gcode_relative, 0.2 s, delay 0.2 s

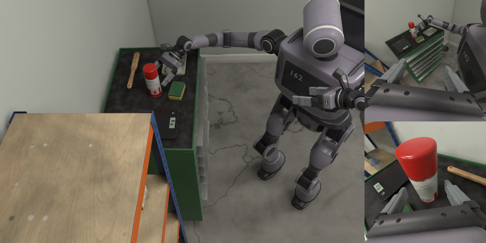R 522 -550 87, 88 0 -47, -1 -100 0, 94. L 326 97 312, 13 -87 -48, -95 2 -30, 94. Camera 1089 456 1211, -34 -51 -79, -75 65 -10

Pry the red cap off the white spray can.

T1 G91 G1 X11.3 Y-0.7 Z-6.1
